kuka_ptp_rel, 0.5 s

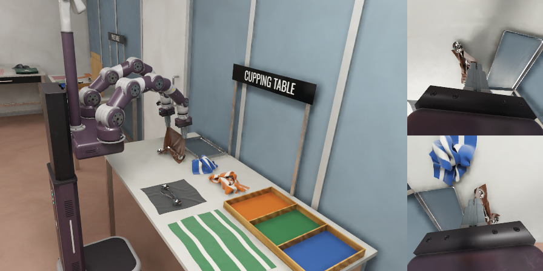R joints -20 43 31 54 -3 46 -68, 560 -15 189, 10 0 -99, -99 0 -10, 2. L joints 2 47 10 82 1 35 -93, 558 208 191, 10 0 -99, 99 0 10, 2. Torso joints 806. Base. Camera -324 -1560 885, 52 78 -36, 84 -53 6

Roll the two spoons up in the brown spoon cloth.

R: PTP_REL {A1 -1.24, A2 -9.76, A3 4.53, A4 6.95, A5 -4.84, A6 -7.82, A7 5.25}
R: GRIP(0.0)
L: PTP_REL {A1 0.12, A2 -8.16, A3 2.29, A4 7.56, A5 0.90, A6 -8.82, A7 -1.31}
L: GRIP(0.0)
